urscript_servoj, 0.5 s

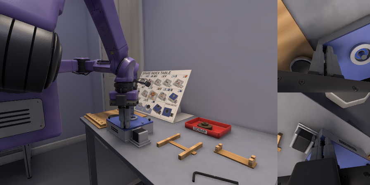R joints 166 -13 29 130 17 -36 173, 342 -81 70, 0 0 -100, -66 76 0, 8. L joints 96 30 82 103 -55 -101 -114, 462 55 69, 0 0 -100, -62 -79 0, 8. Torso joints 670. Base. Camera 86 -498 253, 61 78 -14, 79 -61 -2
servoj([2.8903, -0.2238, 0.5052, 2.2750, 0.2962, -0.6287, 3.0169]) # right
rq_move(234) # right
servoj([1.6772, 0.5166, 1.4330, 1.7964, -0.9526, -1.7676, -1.9879]) # left
rq_move(232) # left
set_torso([0.670])
set_base([0.000, 0.000, 0.0000])

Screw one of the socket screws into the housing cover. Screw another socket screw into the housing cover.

servoj([2.7774, -0.0494, 0.5568, 2.2741, -0.1253, -0.6383, 2.3878]) # right
rq_move(193) # right
servoj([1.8163, 0.4896, 1.2782, 1.7985, -0.9149, -1.6179, -1.0814]) # left
rq_move(191) # left
set_torso([0.672])
